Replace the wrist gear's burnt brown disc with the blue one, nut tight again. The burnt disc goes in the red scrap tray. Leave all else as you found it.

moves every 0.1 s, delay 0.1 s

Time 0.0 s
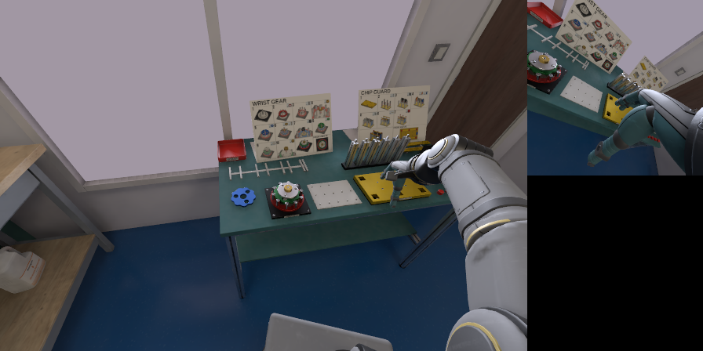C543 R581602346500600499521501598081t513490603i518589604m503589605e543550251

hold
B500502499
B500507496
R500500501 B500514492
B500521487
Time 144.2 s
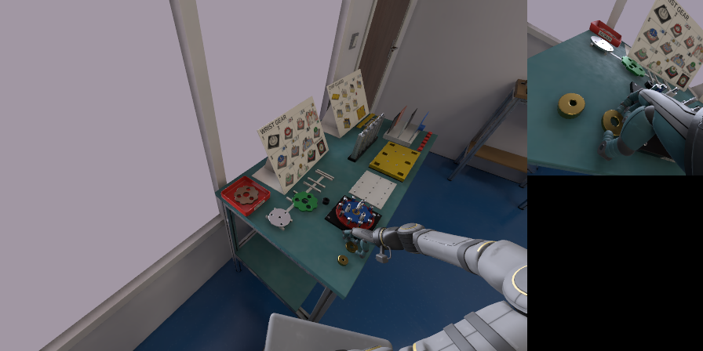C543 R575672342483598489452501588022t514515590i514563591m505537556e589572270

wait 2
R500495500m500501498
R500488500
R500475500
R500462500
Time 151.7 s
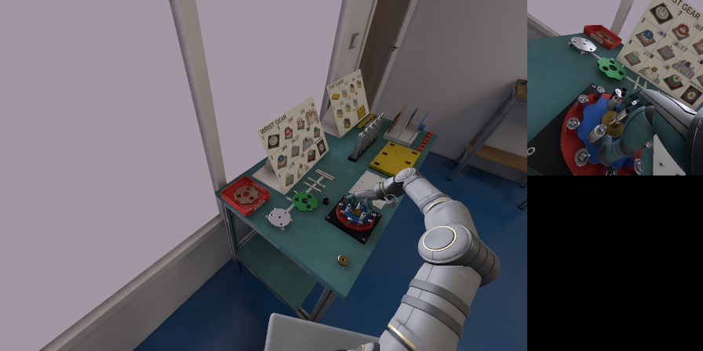C543 R585662373490596476430510571031t513509591i513569592m505537556e585592297

R501497500m500500504
R501492500m500500504
R500483500
R500471500
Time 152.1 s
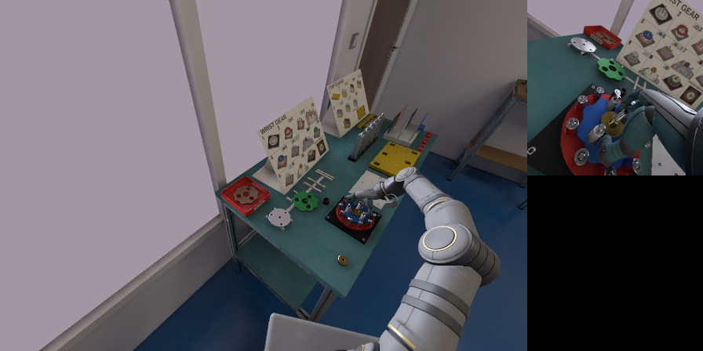C543 R585660373490596476430510571032t513509591i513570592m505537562e585592297

R499459501501501500500
R498450503501503500500
R494451506502510499500
R487464511503520498500
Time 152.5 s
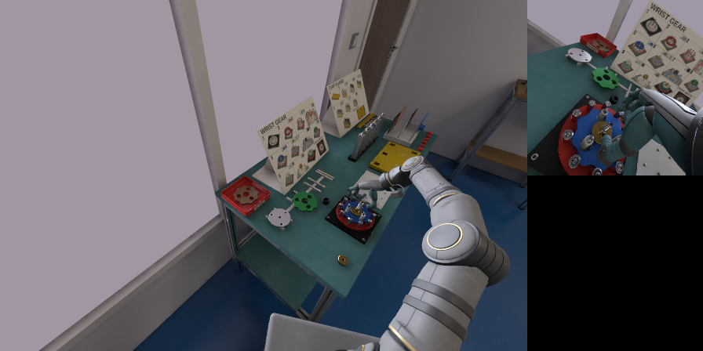C543 R585648373489597477431510572032t513509591i513570592m505537562e584588295

R480479516505530497500
R477490519506537495500
R475496521506540494500
R474498522506541493500
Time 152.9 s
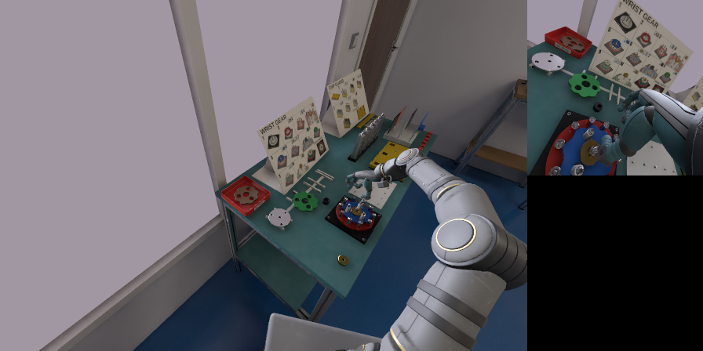C543 R578641379488598486463508592032t513509591i513570592m505537562e577573289

R473499523505541492500
R473499523504540491500
R473504523504540491500
R474512524503539491500
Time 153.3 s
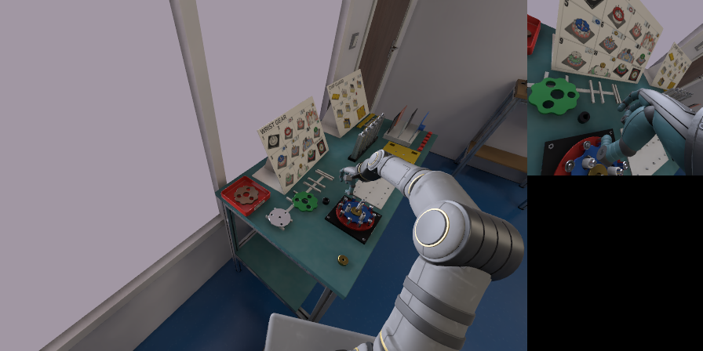C543 R571641385491599494501507600032t513509591i513570592m505537562e566567289

R477523521503534492500
R484533514503523494500
R491537507
R497535502
